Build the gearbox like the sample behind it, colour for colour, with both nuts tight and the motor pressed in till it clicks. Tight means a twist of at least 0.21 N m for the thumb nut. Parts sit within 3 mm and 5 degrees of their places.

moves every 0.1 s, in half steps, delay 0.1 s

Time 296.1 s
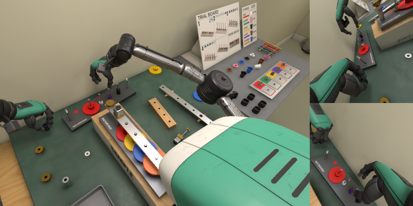C549 R458623381498600501412497547041t515519625i524574625m506575625r490541566l478539557e561602360 L412638336500600500452500412009t515467624i524445626m506443625r490457556l478459551e437618250

R562502554505510507500l500500502
R563500555505510509500
R563502552504510508500
R564498551505510507500
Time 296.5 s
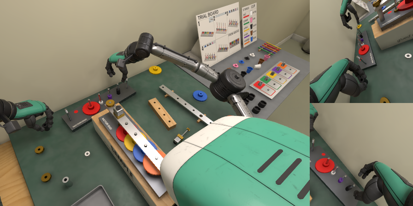C549 R471623393492599506416490553042t515518625i524575625m506575625r490540566l479539559e576604366 L412638336500600500452500412009t515467624i524445626m506443625r490457556l478459551e437617250

R564500548505510507500e566506511
R564498548506510508500
R561498551506510508500
R557504553505510509500
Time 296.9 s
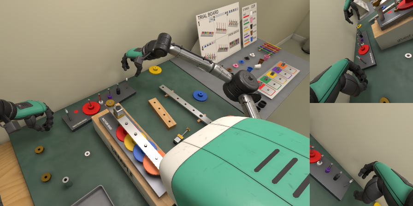C549 R487623406486598512422482559042t515518625i524575625m506575625r490540566l478539559e593607369 L412639336500600500452500412009t515467624i524445626m506443625r490457556l478459551e437618250

R553514555505510509500
R549522559508510509500
R545528561511510509500e545516496
R547528560511510509500
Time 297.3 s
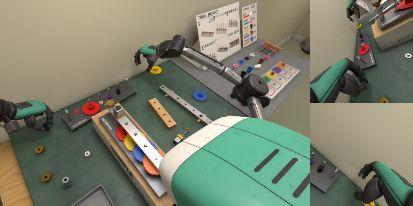C549 R498627418480596518428473564042t515518625i524575625m506575625r490540566l478539559e604612368 L412638336500600500452500412009t515467624i524445626m506443625r490457556l478459551e437618250

R549524557509510510500
R549524557509510510500
R548524558509510510500
R545526553509510510500
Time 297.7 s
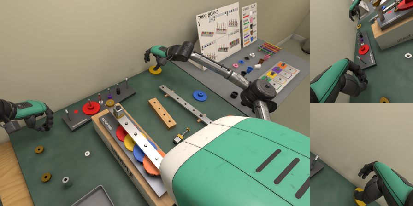C549 R508632432475593527435463567042t515518625i524575625m506575625r490540566l478539559e613616367 L412639336500600500452500412009t515467624i524445626m506443625r490457556l478459551e437618250

R540526546509508508500 L500498500
R529526537508506506500
R518528528505504504500
R506530518e503504500
